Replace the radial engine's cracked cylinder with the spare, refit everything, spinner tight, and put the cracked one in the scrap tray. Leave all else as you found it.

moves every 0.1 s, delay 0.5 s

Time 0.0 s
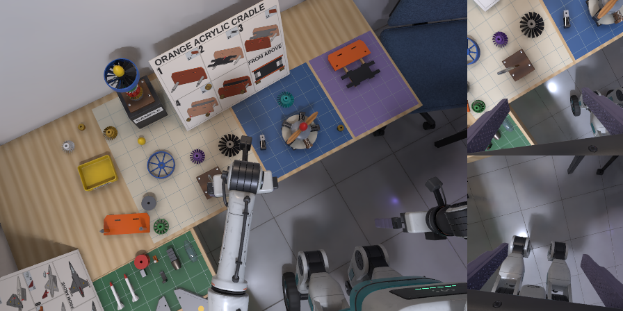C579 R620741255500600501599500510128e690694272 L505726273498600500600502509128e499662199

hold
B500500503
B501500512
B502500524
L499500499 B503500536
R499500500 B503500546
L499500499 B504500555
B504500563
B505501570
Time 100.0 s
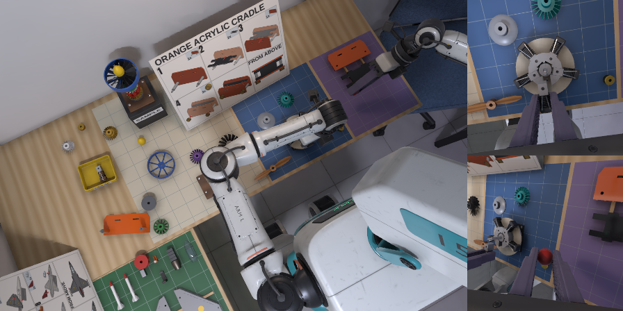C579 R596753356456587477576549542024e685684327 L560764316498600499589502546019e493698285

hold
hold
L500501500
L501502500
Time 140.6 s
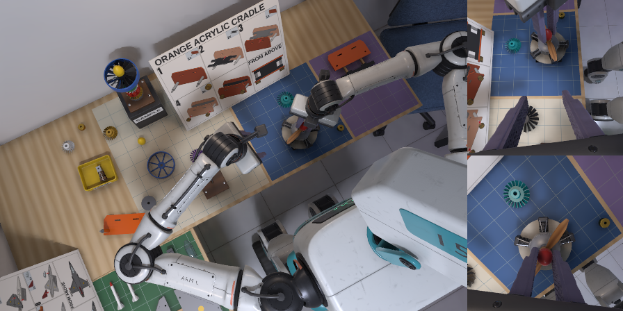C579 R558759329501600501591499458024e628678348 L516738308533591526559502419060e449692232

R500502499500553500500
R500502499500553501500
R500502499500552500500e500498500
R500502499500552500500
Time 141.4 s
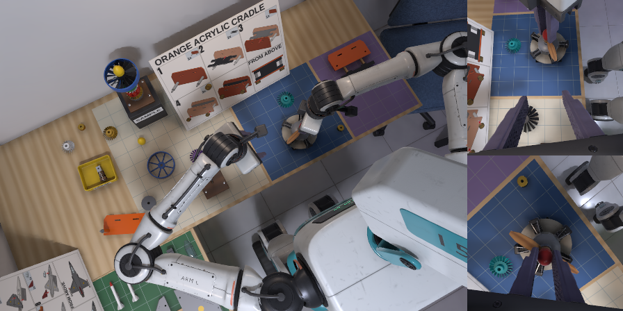C579 R557759327500600500457500410024e628678348 L516738308533591526559502419060e449691232

R500502499500552500500e500497500
R500502499500551500500
R500502499500549500500
R500502499500542500500
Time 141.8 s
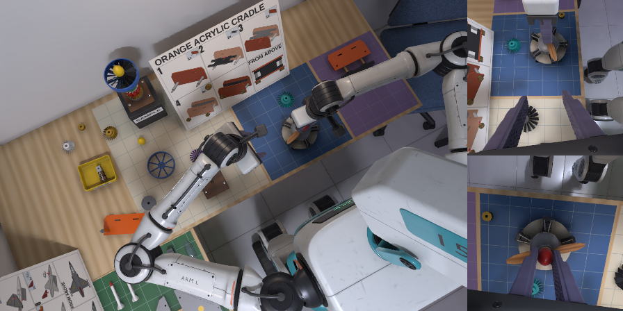C579 R557759327500600500406500466024e628678348 L516738308533591526559502419060e449691232

R500502499500533500500
R500503499499523500500
R500503499499515500500
R500503499500507500500
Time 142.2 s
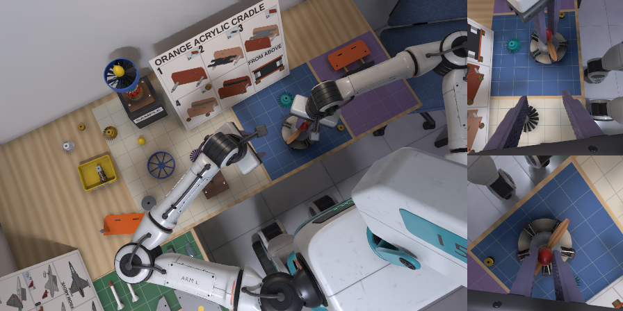C579 R556759327499600500409499541024e628677348 L516738308533591526559502419060e449692232

hold
hold
R501502499500500500514
R501501499500500500512
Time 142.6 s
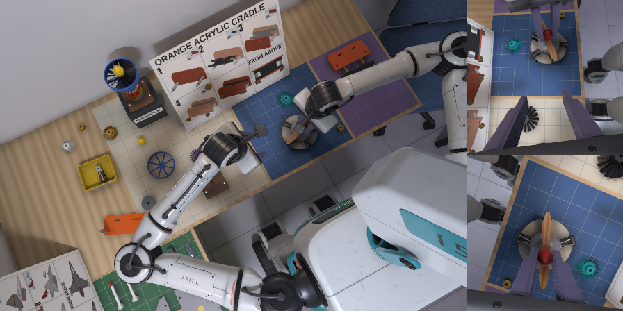C579 R556759328500600500435500576024e628678348 L516738308533591526559502419060e449692232

hold
hold
hold
hold
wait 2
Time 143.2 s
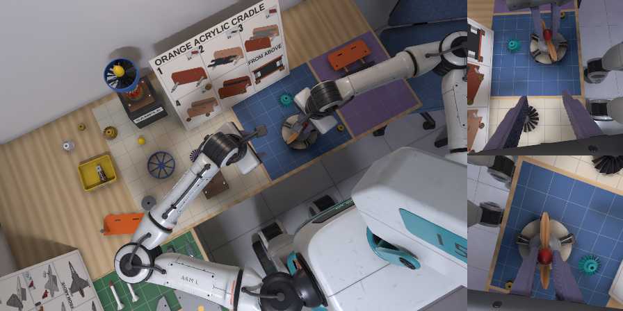C579 R556759328500600500438500578033e628678348 L516738308533591526559502419060e449692232

R500500500500496500500
R500500500500490500500
R500500500500482500500
R500500500500473500500
R500500500499462500500
R500500500499455500500e500499500
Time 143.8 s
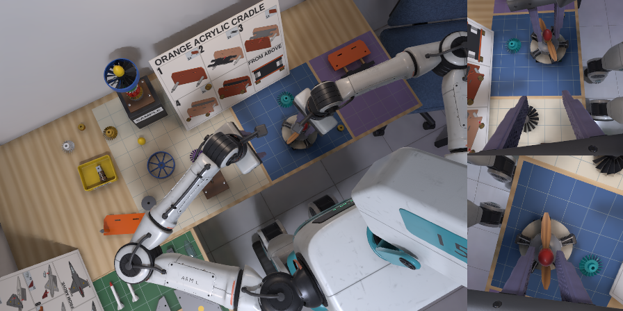C579 R556760328500600500438499578036e628678348 L516738308533591526559502419060e449692232

R500500500500451500500
R500500500500449501500
R500500500500448500500
R500500500500448500500e500499500
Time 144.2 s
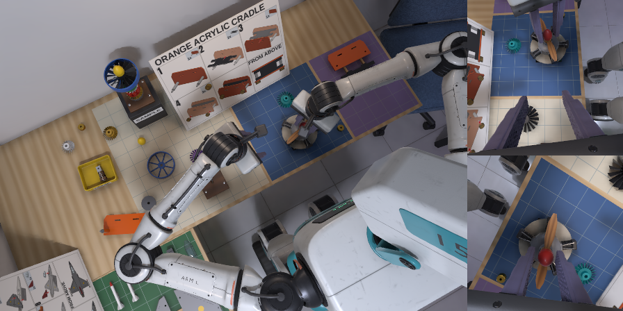C579 R556760327500600500419500559036e628678348 L516738308533591526559502419060e449692232

R500501500500448500500
R500500500500448500500
R500500500500448500500
R500500500500448501500e501499500
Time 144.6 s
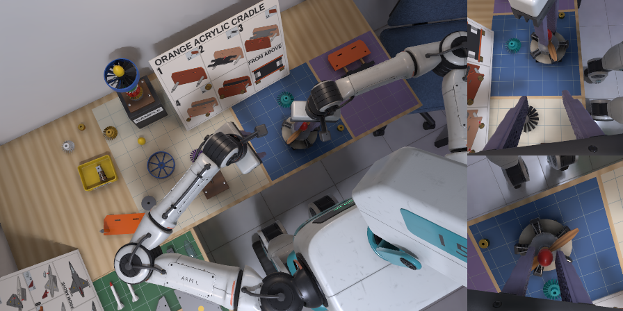C579 R556759327500600499400500491036e628678348 L516738308533591526559502419060e449691232

R500500500500448500500
R500500500500448500500
R500501500500448500500
R500500501500448500500
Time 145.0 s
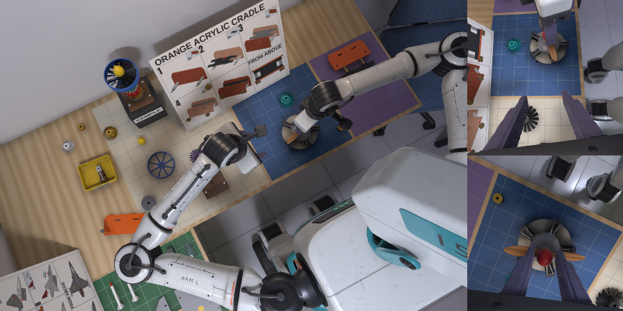C579 R557760327501600499436500423036e628678348 L516738308533591526559502419060e449691232

R500500500500448500500
R500500500500448500500e501498500
R500500500500448500500
R500499500500448500500
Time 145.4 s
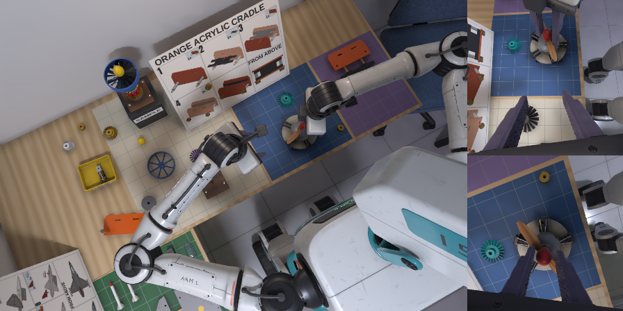C579 R558760327501600500510500401036e628678348 L516738308533591526559502419060e449691232

R500500500500448500500
R500501500500449500500
R500500500500449499500e499496500
R500500500500448499500
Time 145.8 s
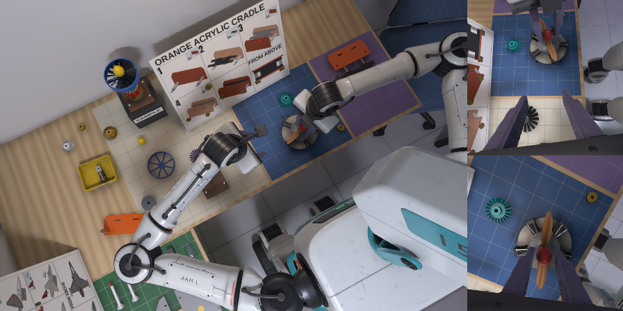C579 R558760328500600500578500437036e628678348 L516738308533591526559502419060e449691232

R499500500500448500500
R500500500500448500500
R500500500500449500500
R500500500500452500500
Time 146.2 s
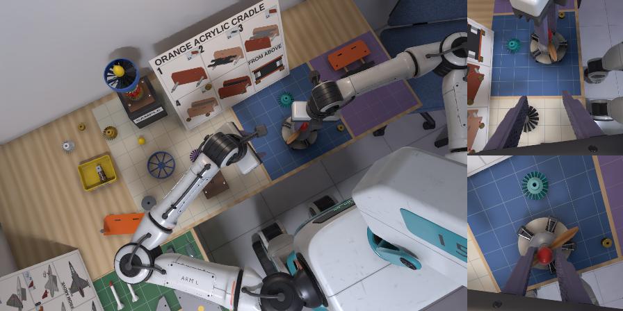C579 R557760328500600501599500510036e628679348 L516738308533591526559502419060e449691232

R500500500500459500500
R500500500500467500500
R500500500500477500500e500498500
R501500500500487500500
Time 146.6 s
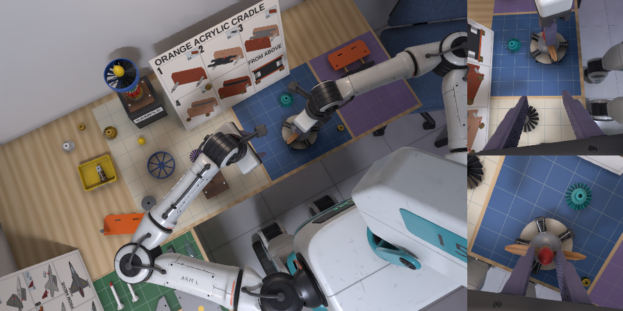C579 R557760328500600501563500578036e628678348 L516738308533591526559502419060e449691232

R500500500500494500500
R500500500
hold
hold
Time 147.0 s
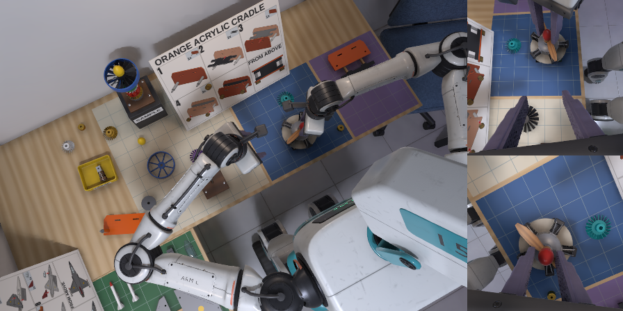C579 R556760328499600500505500600036e628679348 L516738308533591526559502419060e449691232

R500500500500500500463
hold
hold
hold
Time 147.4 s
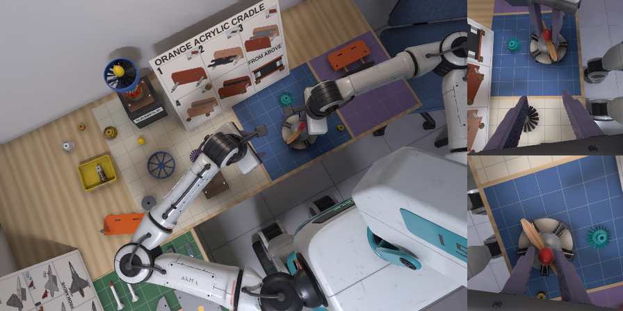C579 R556760328499600500492500600036e628678348 L516738308533591526559502419060e449691232

hold
hold
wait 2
R500500499500505500500
R500500499500510500500
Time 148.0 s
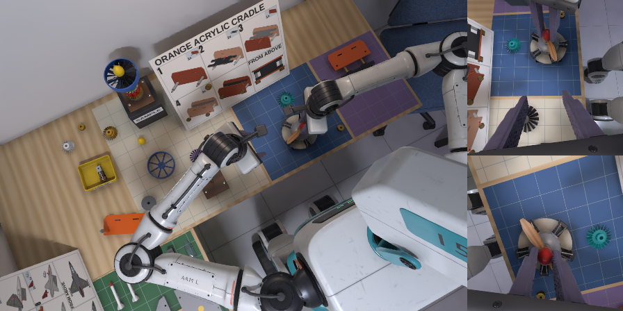C579 R556760328499600500492500600025e628679348 L516738308533591526559502419060e449691232

R501500499500518500500
R501500499500528500500
R501500499500538500500
R501500499500546500500e500497500
R500500499500550500500
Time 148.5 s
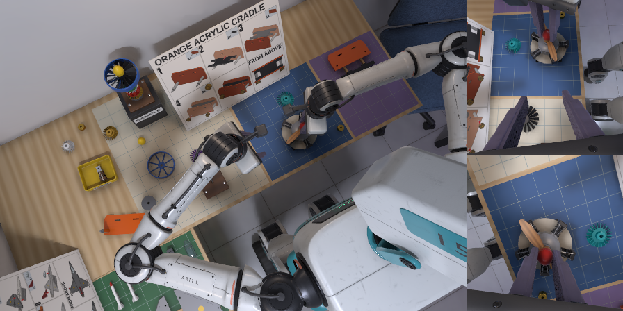C579 R556760328499600500498500600024e628679348 L516738308533591526559502419060e449691232

R500500499500551499500
R500500499500552499500
R500500499500552500500
R500500499500552500500e501497500
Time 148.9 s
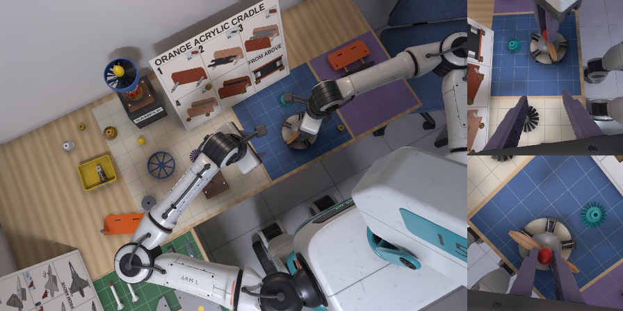C579 R556760329499600500535500594025e628679348 L516738308533591526559502419060e449691232

R500500499500552500500
R500500499500552500500
R501500499500552500500
R501500499500552500500
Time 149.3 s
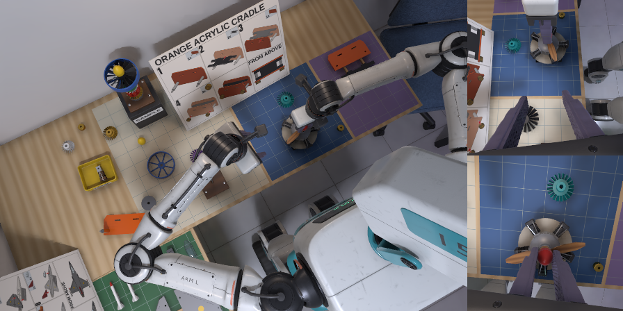C579 R557760329500600501594500534024e628679348 L516738308533591526559502419060e449691232

R501500499499552500500
R500500499499552500500e500499500
R500500499500552500500
R500500499500552500500
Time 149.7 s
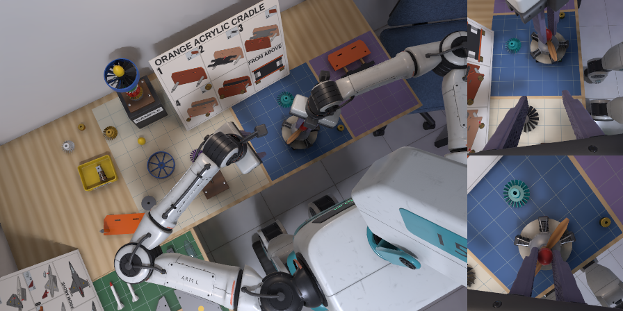C579 R558760328500600501591500458024e628678348 L516738308533591526559502419060e449692232

R501500499500552500500
R501500499500552500500e501497500
R501500499500552500500
R501500499500552500500
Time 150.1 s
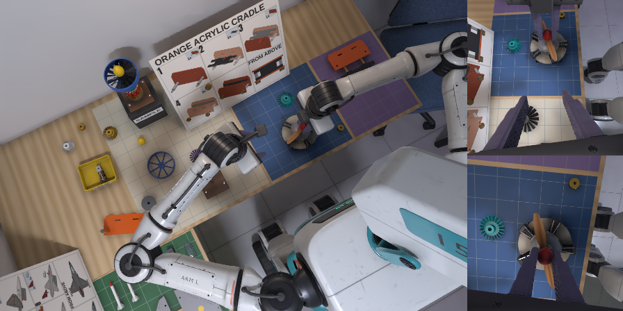C579 R558760328500600500534500406024e628679348 L516738308533591526559502419060e449691232

R501500499499552500500
R501500499500552500500
R501500499500552500500
R501500499499552500500e501498500
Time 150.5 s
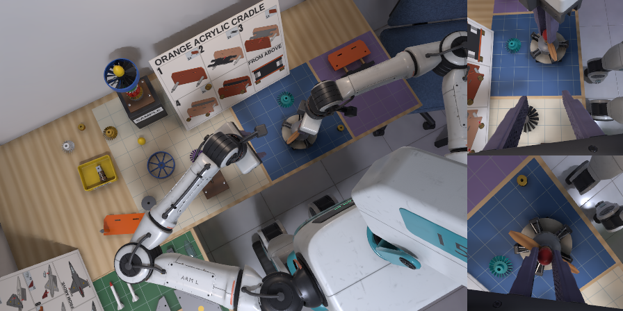C579 R557760327500600500457500410024e628678348 L516738308533591526559502419060e449691232

R501500499499552500500
R501500499500551500500
R501500499500548500500
R501500499499541500500
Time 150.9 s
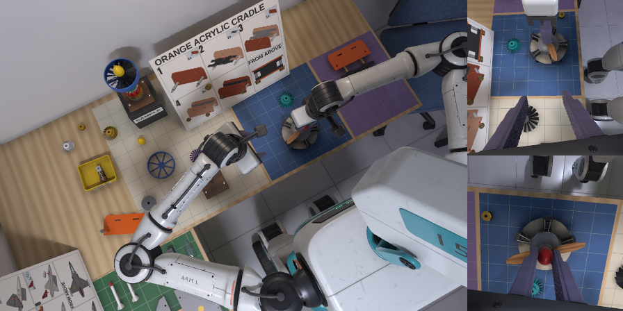C579 R557760327500600500406500467024e628678348 L516738308533591526559502419060e449692232

R501500499499533500500
R501500499500523500500
R501500499500514500500
hold
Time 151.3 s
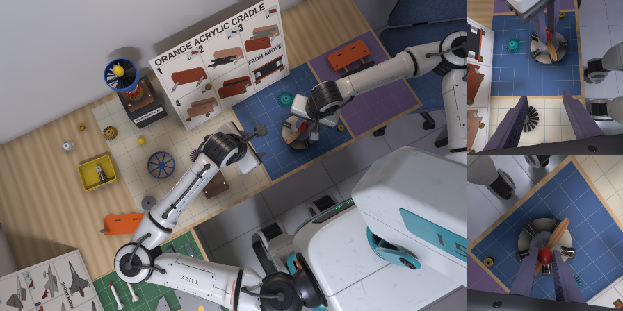C579 R556760328499600500409499542024e628678348 L516738308533591526559502419060e449691232

hold
R500500499500500500500
hold
hold
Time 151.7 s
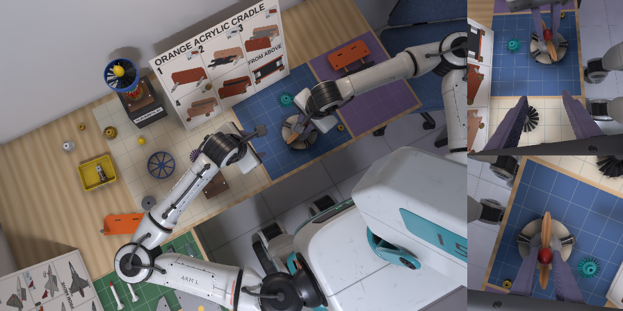C579 R556760328499600500436500577024e628679348 L516738308533591526559502419060e449691232

R501500499500499500514
R500500499500499500512
hold
hold
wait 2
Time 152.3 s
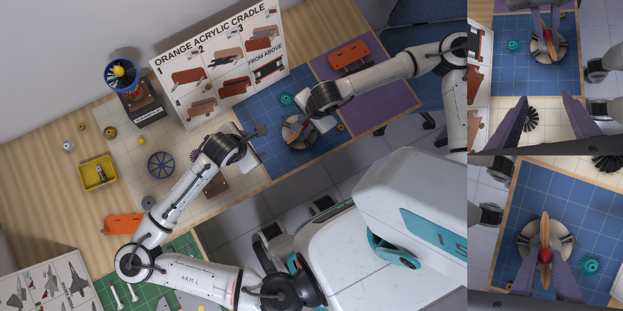C579 R556760328500600500439500579024e628679348 L516738308533591526559502419060e449691232

hold
hold
R500499500500496500500
R500499500500490500500e501495500
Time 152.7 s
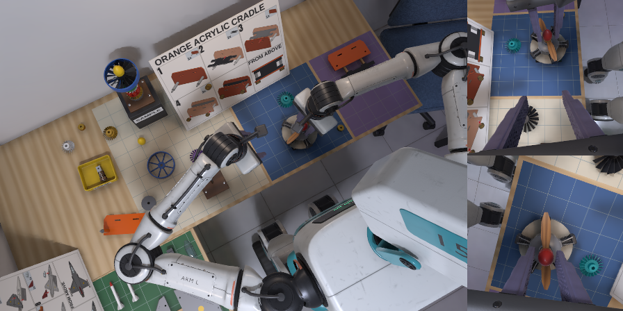C579 R556760328500600500438500579036e628679348 L516738308533591526559502419060e449691232

R500500500500482500500
R500500500500473500500
R500500500500462500500
R500500500500455500500
R500500500500451500500
R500500500500449500500
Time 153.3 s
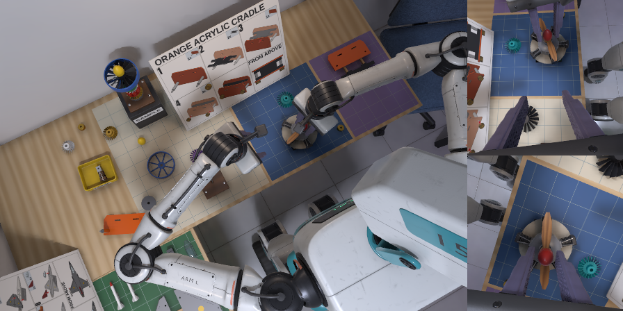C579 R556760328499600500433500574036e628678348 L516738308533591526559502419060e449692232

R500500500500448500500e500498500
R500500500500448500500
R500500500500448500500
R500500500500448500500
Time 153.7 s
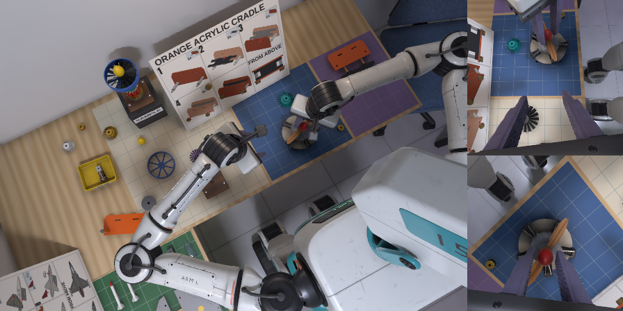C579 R556760327500600500404500529036e628678348 L516738308533591526559502419060e449692232

R500500500500448500500
R500500500500448500500
R500500500500448500500e501497500
R500500500499448500500
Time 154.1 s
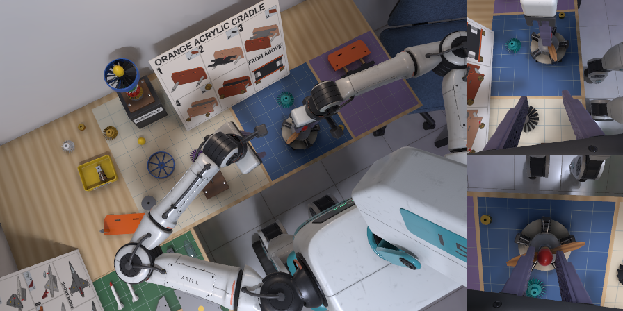C579 R557760327500600500412500453036e628678348 L516738308533591526559502419060e449691232

R500500500499448500500
R500500500500448500500
R500500500500448500500
R499500500500448500500
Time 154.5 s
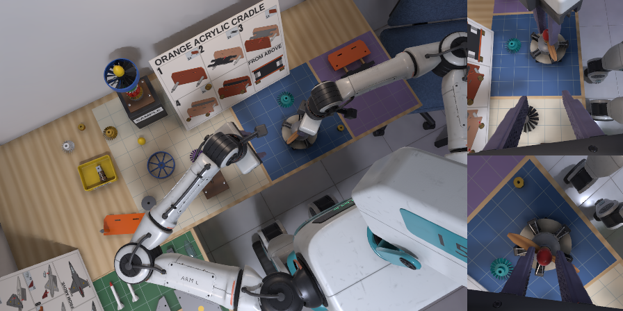C579 R557760327501600500471500404036e628679348 L516738308533591526559502419060e449691232

R500500500500448500500e500497500
R500500500500448500500
R500500500500448500500
R500500500500448500500
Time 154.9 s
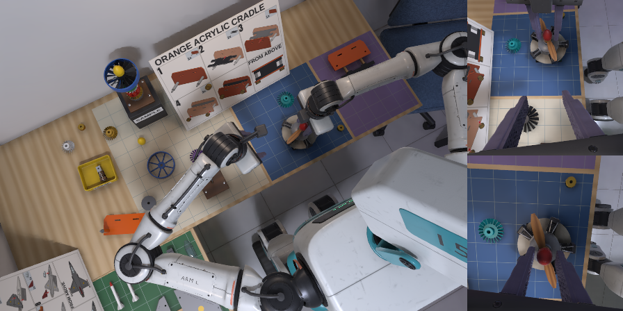C579 R558760328501600500548499412036e628679348 L516738308533591526559502419060e449692232

R501500500500449500500
R500500500500449500500
R500500500500448500500e500498500
R500500500500448500500
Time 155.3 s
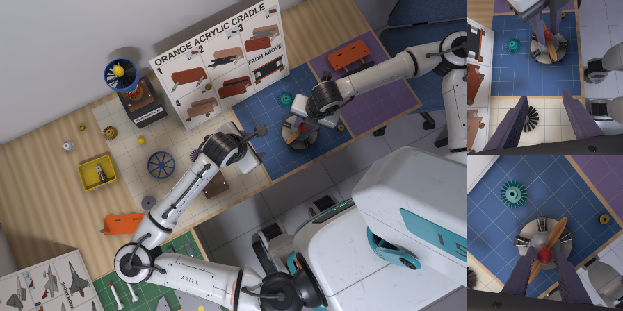C579 R558760328500600500596500472036e628678348 L516738308533591526559502419060e449691232

R500500500500449500500
R500500500500452500500
R500500500500459500500
R500500500500467500500
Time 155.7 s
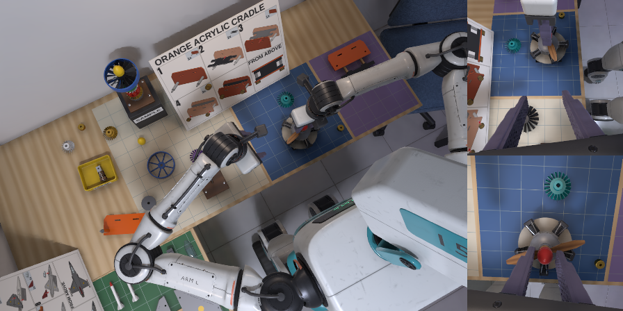C579 R557760328500600501588500547036e628679348 L516738308533591526559502419060e449691232

R500500500500477500500
R500501500501487500500e500495500
R500501500501494500500
hold
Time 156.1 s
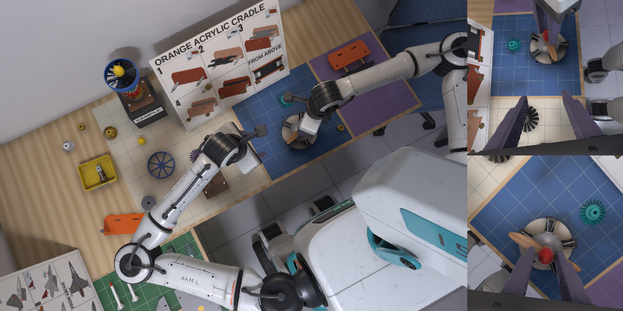C579 R556760328499600500531500595036e628679348 L516738308533591526559502419060e449691232

hold
R500499500500500500463
hold
R500500500
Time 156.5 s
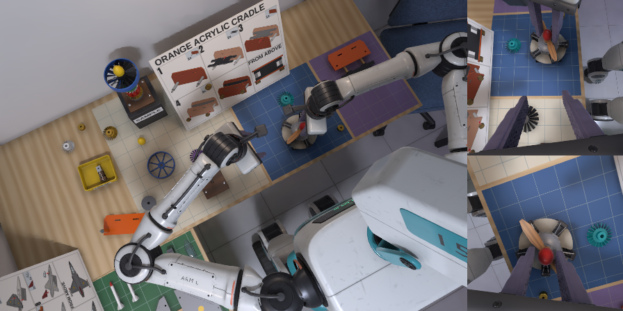C579 R556760328499600500494500600036e628678348 L516738308533591526559502419060e449691232

hold
hold
hold
hold
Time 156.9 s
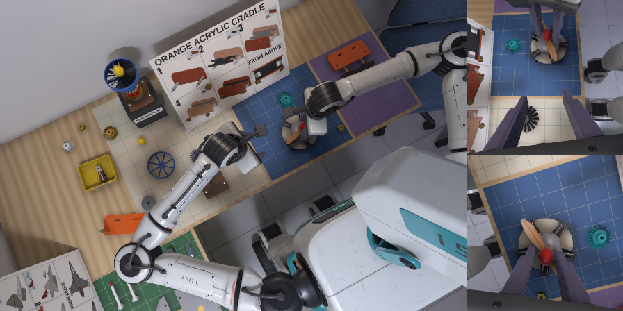C579 R556760328499600501492499600036e628678348 L516738308533591526559502419060e449691232

hold
R500500499499505500500
R500500499499510500500
R500501498499519500500
R500501498499528500500
R500500498499538500500
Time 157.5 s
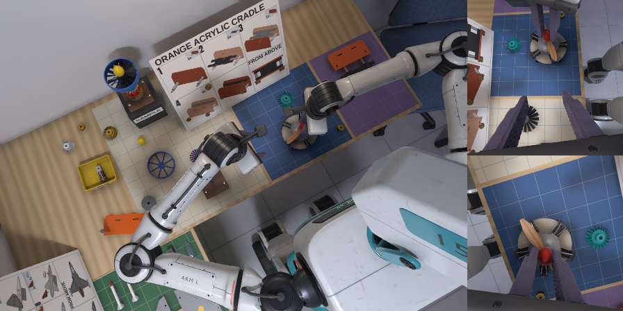C579 R556760328499600501492499600025e628678348 L516738308533591526559502419060e449691232

R500500498499545500500
R500500498499549500500
R500500498499552500500
R500500498500553500500e500498500
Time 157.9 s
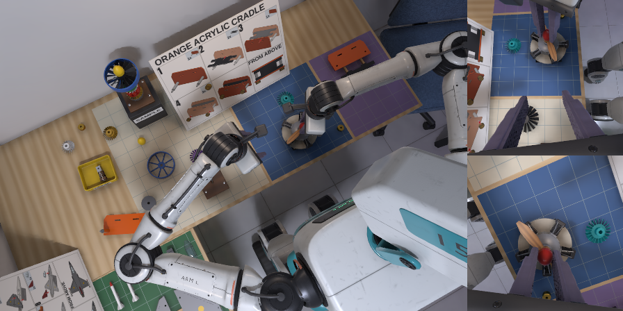C579 R556760329499600501508499600025e628678348 L516738308533591526559502419060e449691232

R500500499500552501500
R500500499499552501500
R500500499499553500500
R500500499499552500500
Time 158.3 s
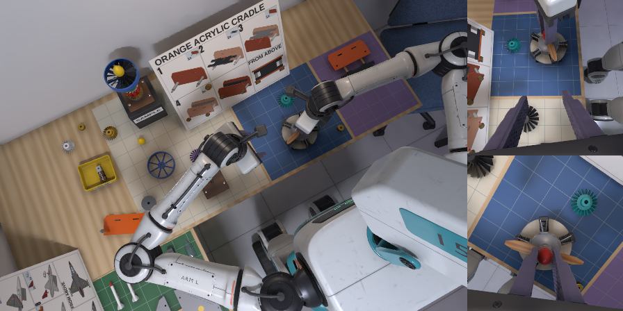C579 R557760329500600501566499575025e628679348 L516738308533591526559502419060e449691232

R500501499500552500500e500497500
R500500499500552500500
R500500499500552500500
R500500499500552500500
